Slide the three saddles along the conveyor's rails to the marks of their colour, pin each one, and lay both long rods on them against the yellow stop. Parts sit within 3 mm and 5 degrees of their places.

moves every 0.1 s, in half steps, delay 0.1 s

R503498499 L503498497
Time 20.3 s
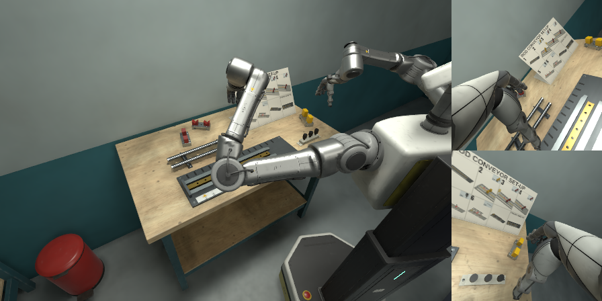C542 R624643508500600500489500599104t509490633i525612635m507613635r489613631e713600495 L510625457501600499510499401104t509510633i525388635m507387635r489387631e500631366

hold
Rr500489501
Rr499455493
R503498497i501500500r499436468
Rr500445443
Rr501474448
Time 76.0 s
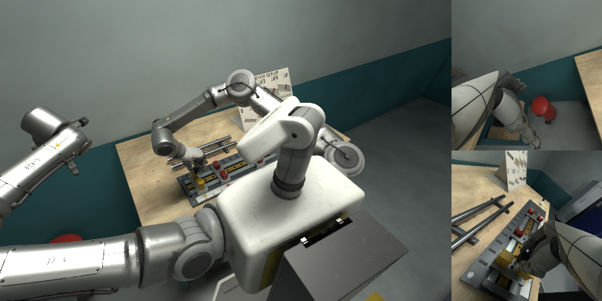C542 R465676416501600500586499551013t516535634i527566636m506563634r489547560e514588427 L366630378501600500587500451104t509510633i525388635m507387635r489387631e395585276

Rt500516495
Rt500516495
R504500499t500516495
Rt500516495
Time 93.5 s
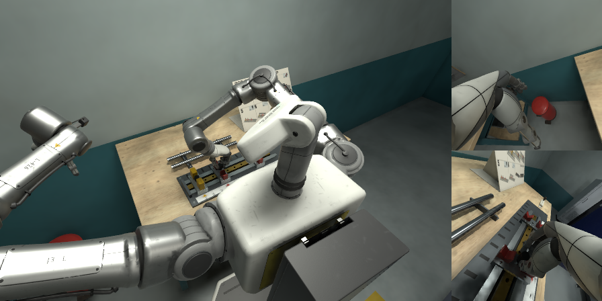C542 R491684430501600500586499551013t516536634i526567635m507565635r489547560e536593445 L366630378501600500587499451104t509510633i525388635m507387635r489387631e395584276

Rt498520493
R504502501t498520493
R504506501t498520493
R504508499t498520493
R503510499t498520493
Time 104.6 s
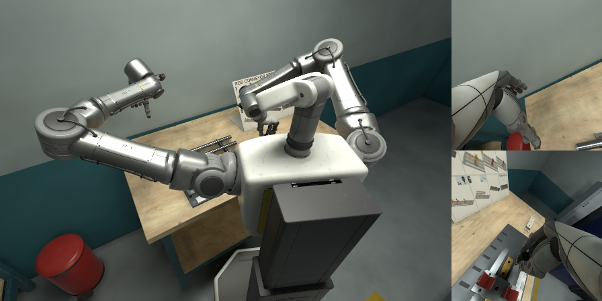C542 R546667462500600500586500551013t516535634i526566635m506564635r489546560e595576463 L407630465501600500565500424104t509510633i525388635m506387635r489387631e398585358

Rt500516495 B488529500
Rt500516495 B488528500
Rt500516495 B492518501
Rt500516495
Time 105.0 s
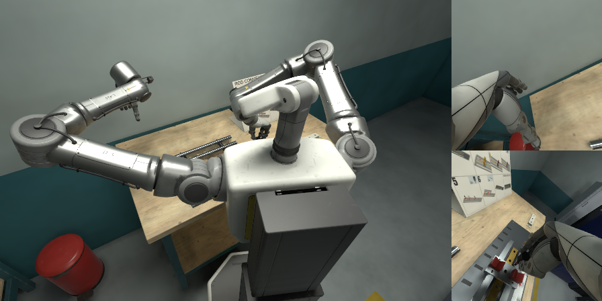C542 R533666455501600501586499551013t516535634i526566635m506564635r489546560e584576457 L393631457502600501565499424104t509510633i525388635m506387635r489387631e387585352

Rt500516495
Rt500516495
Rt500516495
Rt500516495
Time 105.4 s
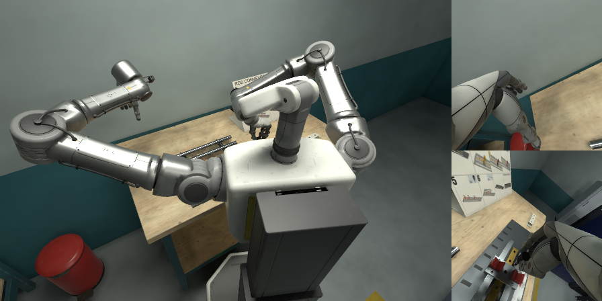C542 R536667457500600500586500551013t516535634i526566635m506564635r489546560e585576457 L397630459500600500565500424104t509510633i525388635m506387635r489387631e388584353

Rt500516495
Rt499516495
Rt499516495i498490497
Rt499516495
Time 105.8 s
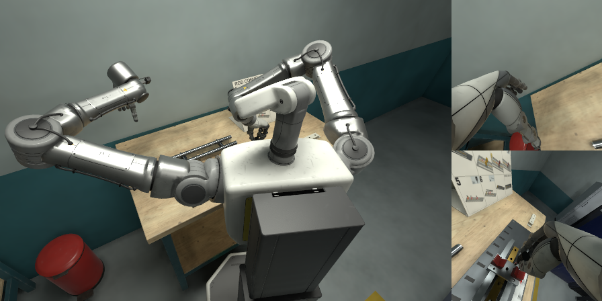C542 R535667456501600500586499551013t516535634i526566635m506564635r489546560e584576457 L395631458501600500565499424104t509510633i525388635m506387635r489387631e388585352

Rt499516495
R499502496501500498500t499516495
R497510495504500493500t499516495
R500524494510500489500t499516495
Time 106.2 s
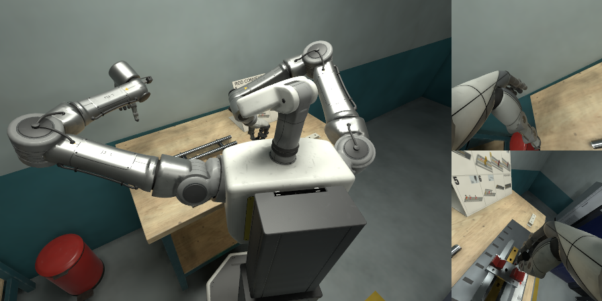C542 R535668456503600501586497551013t516535634i526566636m506564635r489546560e582576457 L395631458501600500565499424104t509510633i525388635m506387635r489387631e387585352

R498536493514500483500t499516495
R497542495514500483500t499516495e421512489
R497540495511500487500t499516495e425506484
R497536495507500490500t499516495e444512490
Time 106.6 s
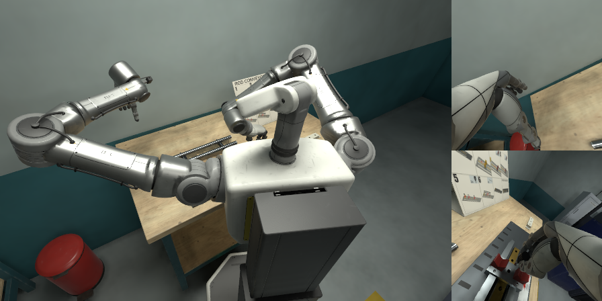C542 R534675456513599509585484550013t516535634i526566636m506564635r489546560e572579457 L396631458501600500565499424104t509510633i525388635m506387635r489387631e388585352

R501532496t499516495
R503526499t499516495
Rt499516495
R503502499t499516495
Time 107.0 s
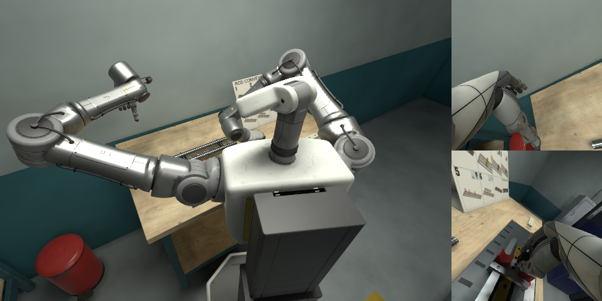C542 R534682455516598511585480549013t516535634i526566636m506564635r489546560e564582456 L396630458501600500565500424104t509510633i525388635m506387635r489387631e388584352

Rt499516495
Rt499516495m501494497
Rt499516495
Rt499516495
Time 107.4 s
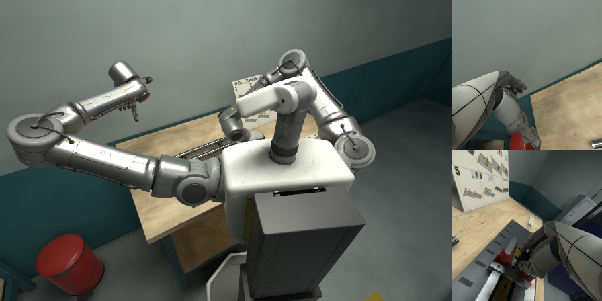C542 R534682455516598511585480550014t516535634i526566636m507564635r489546560e564582456 L395630458501600500565500424104t509510633i525388635m506387635r489387631e388585352

Rt499516495
R501500496t499516495
R501504496t499516495
R501506496t499516495
R503508499t499516495
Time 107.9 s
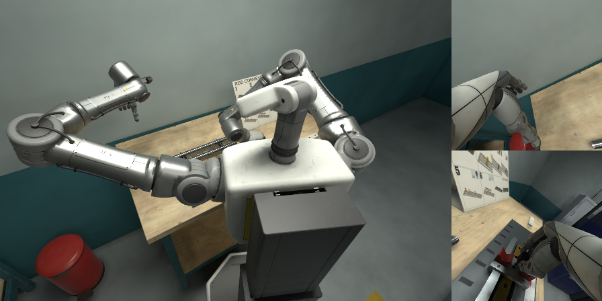C542 R534683455516598511585481549014t516535634i526566636m507564635r489546560e564583456 L395630458501600500565499424104t509510633i525388635m506387635r489387631e388585352

R503508499t499516495
R503508499t499516495
R503508499t499515495
Rt499515495
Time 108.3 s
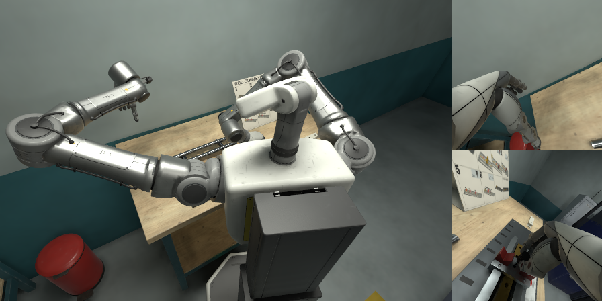C542 R534683455516598512585480549013t516535634i526566636m507564635r489546560e563583456 L396630458501600500565500424104t509510633i525388635m506387635r489387631e388584352

Rt499515495
Rt499515495i498489496
R504494499t499515495m499494498
R504478501t499516495
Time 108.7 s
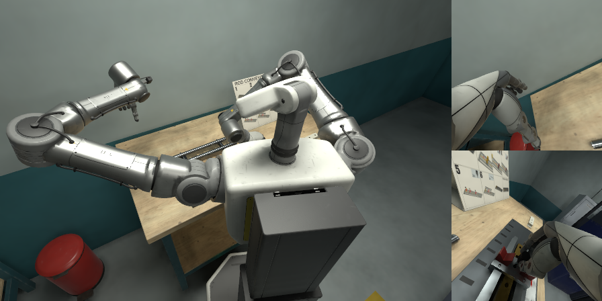C542 R534683455516598511585480549013t516535634i526565635m507564635r489546560e563584456 L395631458501600500565499424104t509510633i525388635m506387635r489387631e388584352

R503466499t499516495
R501460496t499515496i498490497
R501470496t498511497i498492498m500497499
Rt498511497
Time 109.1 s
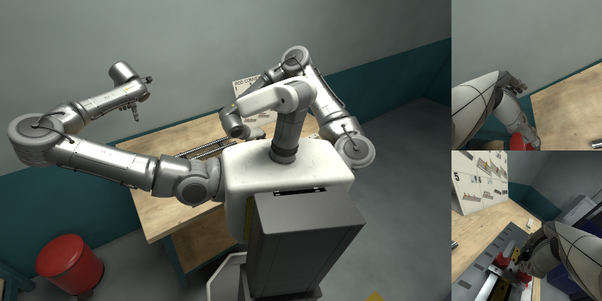C542 R534676455516598511585481550014t516534634i526565636m507564635r489546560e566578455 L396630458501600500565500424104t509510633i525388635m506387635r489387631e388585352

R503496499t498511497
Rt498511497
Rt498511497
R503506499496500499500t498512497
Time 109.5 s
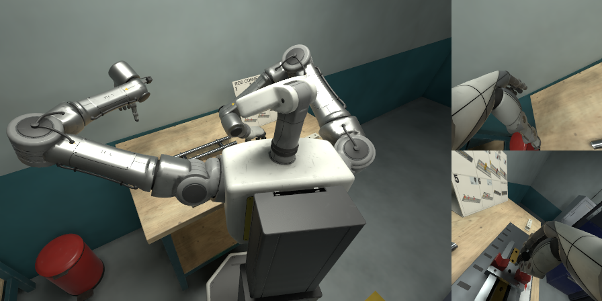C542 R534676455516598511585481550014t516534634i526565636m507564635r489546560e566578455 L395631458501600500565499424104t509510633i525388635m506387635r489387631e388585352

R503518499492500499500t498512497
R503526499492500499500t498512497
R503528499t498512497
R503520497t498512496
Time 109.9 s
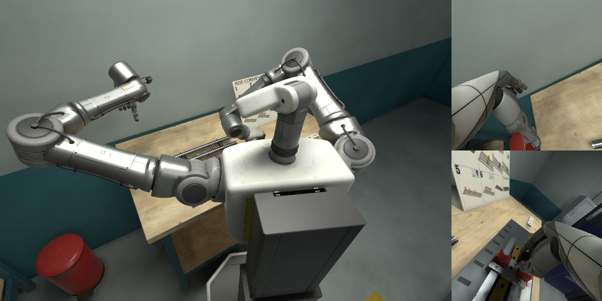C542 R534680455517598506585482550014t516534634i526566636m507564635r489546560e566581456 L396630458501600500565500424104t509510633i525388635m506387635r489387631e388585352

R503508497t498511496
Rt498511496
Rt498511497
Rt498511497
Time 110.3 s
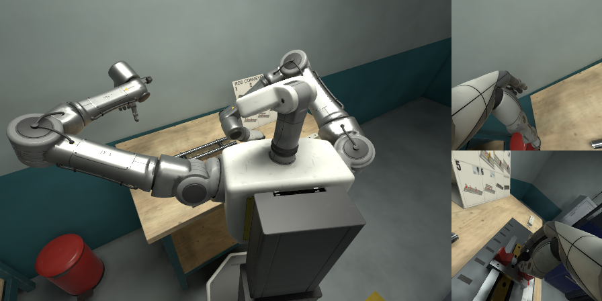C542 R534682455517598507584482550014t516534634i526566636m507564635r489546560e565583457 L395630458501600500565500424104t509510633i525388635m506387635r489387631e388585352

R503502499t498512497
R503508499t498512497
R503510499t498512497
R503510499t498512497
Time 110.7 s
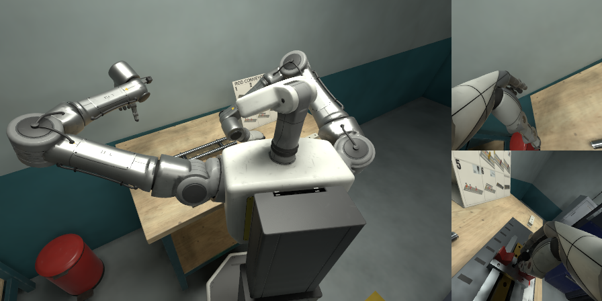C542 R534683455517598507584482551014t516534634i526565636m507564635r489546560e565584457 L395630458501600500565499424104t509510633i525388635m506387635r489387631e388585352

R503510499t498514496i498491497m500496499
Rt498516495i498490496m500495498
Rt498517495i498489496
Rt498516494
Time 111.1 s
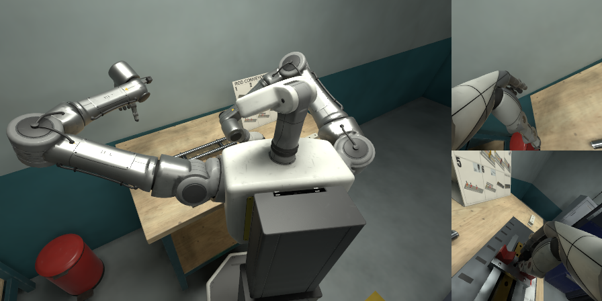C542 R534685455517598507584482550012t516535634i525564635m507563635r489546560e565585457 L396631458501600500565499424104t509510633i525388635m506387635r489387631e388585352

Rt498512496i499492497m500497499
Rt497509497i499493497m500498499
Rt497508497
R501500496t497509497i499493498
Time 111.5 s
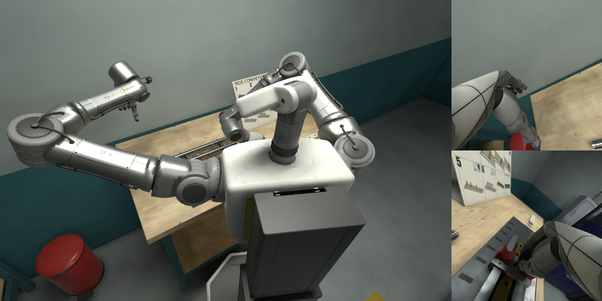C542 R534685455517598507584482551012t516536634i525565635m507563635r489546560e565585457 L396630458501600500565499424104t509510633i525388635m506387635r489387631e388585352

Rt497510497
Rt497511497m500498500
Rt497512496m500497499
Rt497514496i498490497m500496499
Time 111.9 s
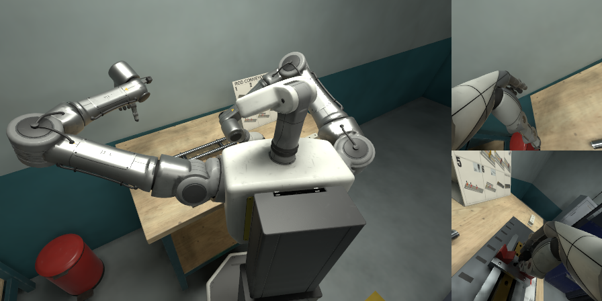C542 R534685455517598507584482550014t516535634i526565635m507564635r489546560e565585457 L395630458501600500565499424104t509510633i525388635m506387635r489387631e388585352

Rt498516495i498489496m500495498
R503506499t498516495
R503512499t498516495
R503518499t498516495
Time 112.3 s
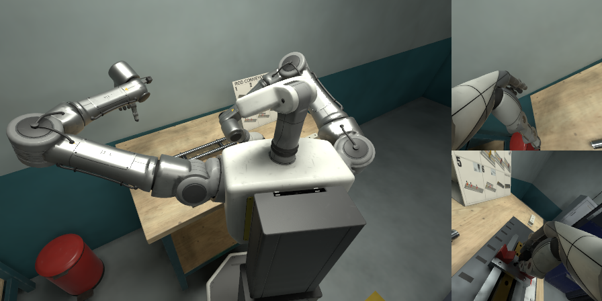C542 R534685455517598507584482550013t516535634i526565635m507563635r489546560e564586457 L395630458501600500565500424104t509510633i525388635m506387635r489387631e388584352

R503522499t498516495
R503520499t498515496i497490497m500496499
R503516499t496506498i498495498m500499500
Rt496506498i498494498
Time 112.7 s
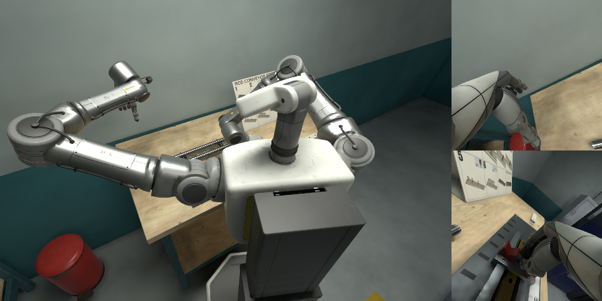C542 R534690455517598507584482551004t517541632i525561634m507562635r489546560e563589458 L395631458501600500565499424104t509510633i525388635m506387635r489387631e388585352

Rt496505499i499496499m500497499
Rt495501500i500499500
Rt495502499m500497499
R503496499t495502499i501499500
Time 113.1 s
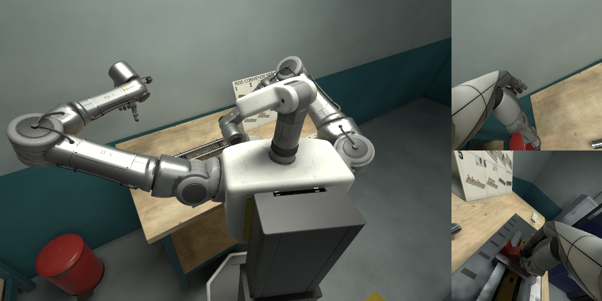C542 R534690455517598507584482551001t517542633i524558633m507560635r489546560e563589458 L396630458501600500565500424104t509510633i525388635m506387635r489387631e388585352

R503490499t496501500i501500501
R503480499t496501500m500499500
R503470499t496500500i500501501r500500501
R503462499t497500500r500499502
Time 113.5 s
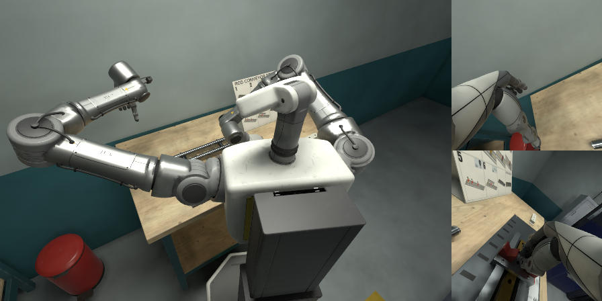C542 R534687455517598507584482550002t517541633i525558634m507560635r489546560e564588458 L395631458501600500565499424104t509510633i525388635m506387635r489387631e388585352

R499450496500498500500t498500500r500499503
R495438496498494499500t498500500i500501500r500499503
R487432496498486499500r500499503
R477438495500478500500t500499500r500499503e497450476 L505500497500502500500
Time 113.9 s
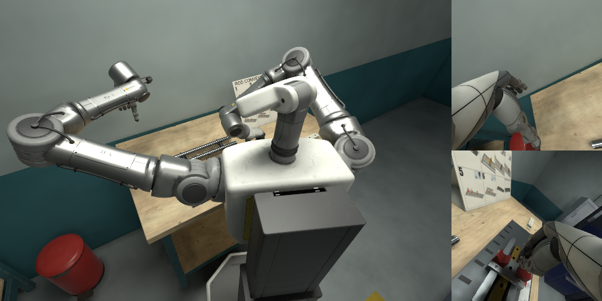C542 R533675455516598507582483555003t517540633i525559635m507560635r489545564e567578455 L396630458501600500565499424104t509510633i525388635m506387635r489387631e388585352

R466456493500472500500r500499503 L514506496503508497500
R460468493500468500500t500499501i501503501m500503501r500499503 L523512495504514493500
R460474493500466500500t500499501 L531518495507520490500
R463474492502466501500m500503500r500500502 L539524498507524490500
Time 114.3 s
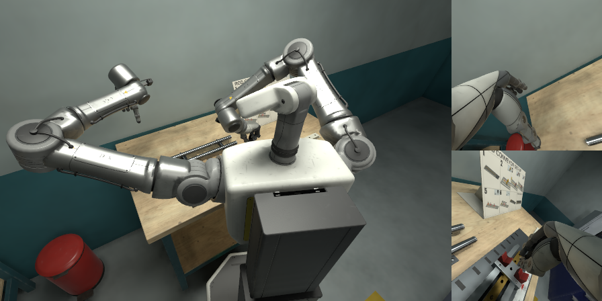C542 R524667454515598510567483572007t517538634i526562635m507562635r489544567e564571450 L399633458505600502558499418104t509510633i525388635m506387635r489387631e385590350

R465476493500466500500r500500502 L543526497508526488500
R463476492499466502500 L543528497509526486500
R463476492499466502500 L543528497509526486500
R463474492501466503500r500500501 L543528497508526488500
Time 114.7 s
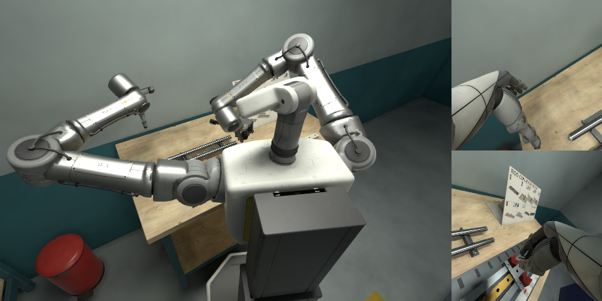C542 R517663453512598513551483585008t516538634i526562635m507563635r489544569e563567448 L407639458514599506543500410104t509510633i525388635m506387635r489387631e383597348

R465474493502464501500 L543528497508528488500
R465474493500464500500 L543528497509528486500
R462474494499466502500 L543528497509526486500
R462476494499466502500 L540528498509526486500e496520492
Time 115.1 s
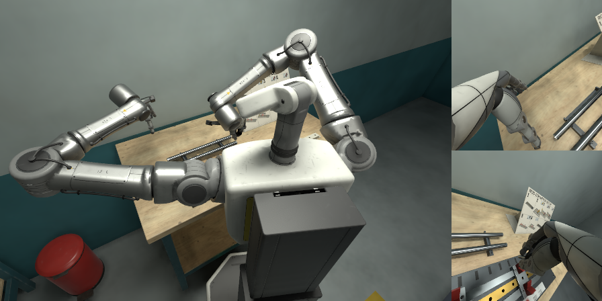C542 R508658452509598515527483595009t516538634i526562635m507563635r489544570e562563445 L416645458524597508524502403104t509510633i525388635m506387635r489387631e382605346

R463476492502466501500 L540528498509526486500
R463476492502466501500 L541528496509526486500
R461476492499466502500 L541530496509526486500
R462474494499464502500 L540530498508526488500
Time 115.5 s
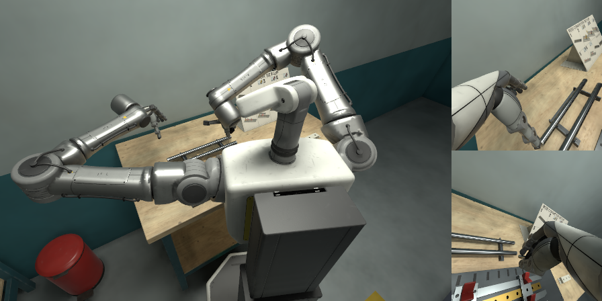C542 R499652451504598517500483598009t516538634i526562635m507563635r489544570e564559444 L426652458535593508504507400104t509510633i525388635m506387635r489387631e381610345

R464474495499464502500 L542528501508526488500
R466476495499466502500 L542528499508526488500
R464476495499466502500 L542530499509526486500e496530518
R463476492499466502500 L540532498509526486500e496548520
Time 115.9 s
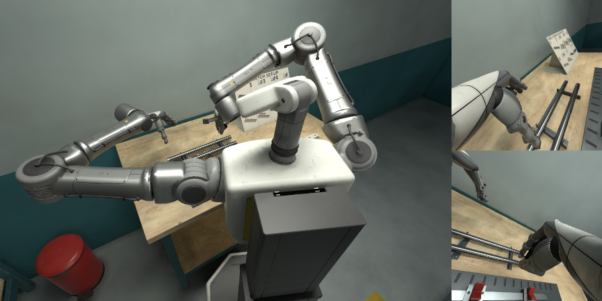C542 R490647450499598517475483595009t516538634i526562635m507563635r489544570e567558444 L435659459545589505485513402104t509510633i525388635m506387635r489387631e380614347

R463474492499466502500e515498500 L540532498509526486500
R463474492499466502500 L540530498508526488500
R462476494501464503500 L540528500508528488500
R462478494499464502500 L537526502508526488500
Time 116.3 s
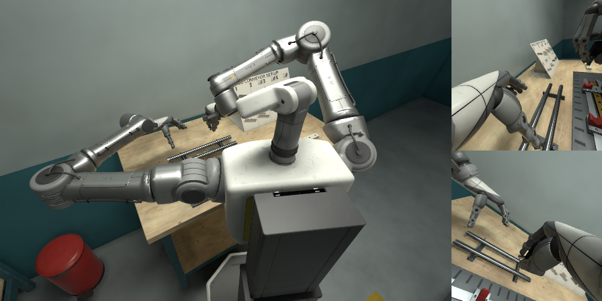C542 R482643449496598517455483587009t516538634i526562635m507563635r489544570e569557444 L442665459552585502470520407104t509510633i525388635m506387635r489387631e380625350

R464476495499466502500 L534522500506520489500
R464474495499466502500 L523514499504514493500
R465474493499466502500 L511506497
R466476493499468502500
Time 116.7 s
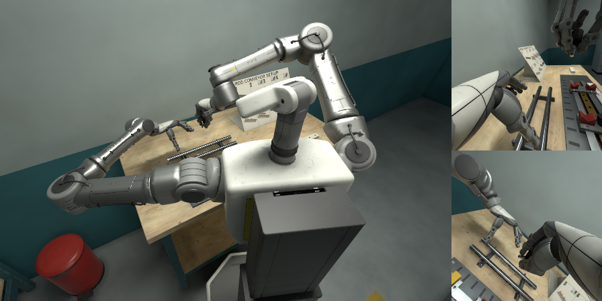C542 R474638448491598515434483573009t516538634i526562635m507563635r489544570e572559446 L448669459558582498460526412104t509510633i525388635m506387635r489387631e381639355

R475482494499474502500 L503498497
R484488497499484502500
R494494498499492502500
R499496497
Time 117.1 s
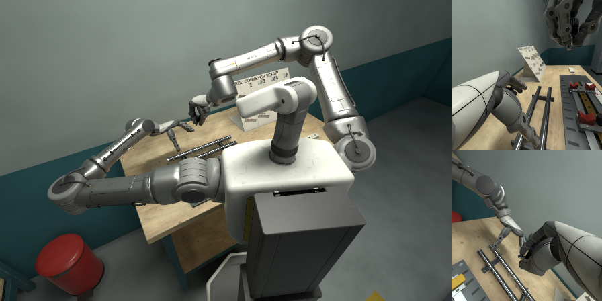C542 R468635447489598514423483561009t516538634i526562635m507563635r489544570e574562448 L448669459558582498460526412104t509510633i525388635m506387635r489387631e381640355

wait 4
L501498498
hold
hold
Ri500498500m500497500
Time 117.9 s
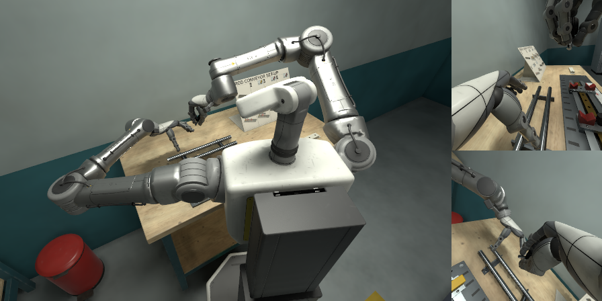C542 R468635447488598513423482561009t516538634i526562635m507563635r489544570e574562448 L448669459558582498460526412104t509510633i525388635m506387635r489387631e381640355

Rt500504499i499497500m500495500r500500499 L503498499
Rt500504499i499497499r500500498
Rt500505499i499497499r500500497
Rt500504499m499497499r500500497
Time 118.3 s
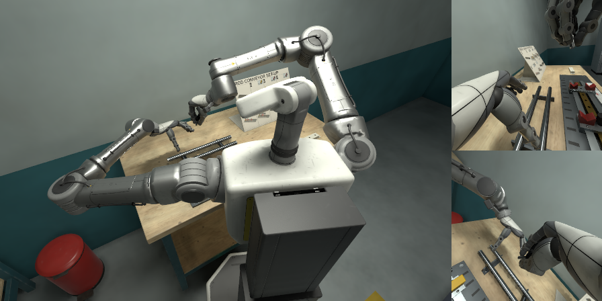C542 R468635447488598513423482561004t517540634i525560635m507559635r489544568e574562448 L448669459558582498460526412104t509510633i525388635m506387635r489387631e381640355

Rt500505499i500497500r500501497
Rt500505498i500497499r500501497
Rt500505498m500498499
R508502496501506498500t500505499i499496499m500497499r500501498
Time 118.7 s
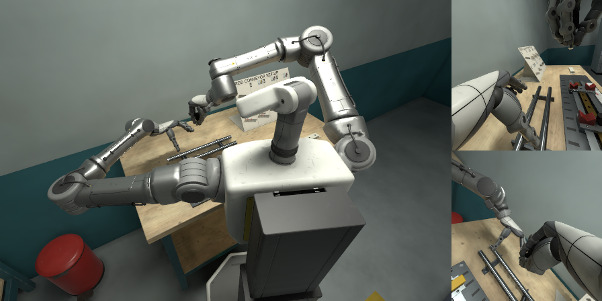C542 R468635447488598513423482561001t517542633i526560635m506558635r489545564e574562448 L448669459558582498460526412104t509510633i525388635m506387635r489387631e381640355

R514506496499512496500t499504499r500501498
R518510495497520495500t499504499
R524514497498528493500t499504499i499495498
R527516496499530491500t499505499r500500499
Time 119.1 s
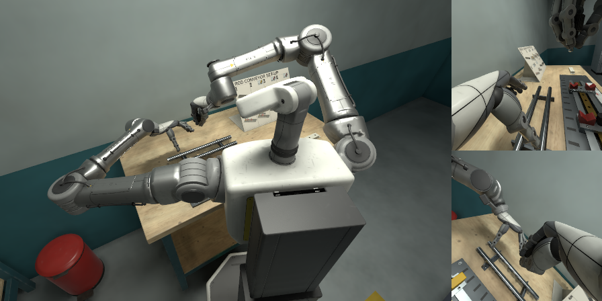C542 R471637447492599513430485570000t517542634i525559636m506556634r489546563e572561447 L448669459558582498460526412104t509510633i525388635m506387635r489387631e381640355

R528518497499532491500t499506498
R528518498499532491500t499507498
R526518498499532491500t499508497m500498499r500501499
R526516498499532491500t499507497i499495498
